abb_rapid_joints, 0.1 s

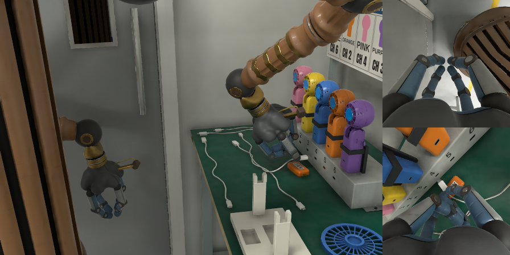R joints 12 86 -130 104 45 -78 -40, 657 -55 853, 52 -28 -81, -72 38 -59, 0, tips 0 35 115, 11 1 178, 0 -7 139, -9 1 178. L joints -35 -54 11 127 5 -66 137, 205 281 670, 16 0 -99, 34 -94 6, 16, tips 0 18 179, 18 0 178, 0 -18 179, -17 0 178. Torso joints 423. Base. Camera -193 -755 1386, 52 76 -38, 81 -58 -4
T_ROB_R: MoveAbsJ [11.8,86.0,-130.0,104.0,45.3,-78.3,-40.5], vmax, fine, tool0;
T_ROB_R: g_MoveTo 0.0;
T_ROB_R: Set_thumb [0.0,34.7,114.7];
T_ROB_R: Set_index [10.6,1.1,177.8];
T_ROB_R: Set_middle [0.0,-7.2,138.9];
T_ROB_R: Set_ring [-8.8,1.3,178.0];
T_ROB_L: MoveAbsJ [-34.5,-53.8,11.2,127.0,5.2,-65.6,136.6], vmax, fine, tool0;
T_ROB_L: g_MoveTo 15.8;
T_ROB_L: Set_thumb [0.0,17.5,178.5];
T_ROB_L: Set_index [17.5,0.0,178.5];
T_ROB_L: Set_middle [0.0,-17.9,178.9];
T_ROB_L: Set_ring [-17.4,0.0,178.3];
Set_torso [423.1];
Set_base [0.0,0.0,0.0];

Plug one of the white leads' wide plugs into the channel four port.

T_ROB_R: MoveAbsJ [12.0,86.0,-130.1,104.3,44.9,-78.1,-40.1], vmax, fine, tool0;
T_ROB_R: Set_thumb [0.0,34.1,119.8];
T_ROB_R: Set_index [-0.3,1.1,171.3];
T_ROB_R: Set_middle [0.0,-12.9,130.3];
T_ROB_R: Set_ring [1.5,1.3,172.0];
T_ROB_L: g_MoveTo 15.7;
T_ROB_L: Set_thumb [0.0,17.4,178.5];
T_ROB_L: Set_index [17.8,0.0,178.6];
T_ROB_L: Set_middle [0.0,-17.8,178.6];
T_ROB_L: Set_ring [-17.7,0.0,178.4];
Set_base [0.0,0.1,0.0];
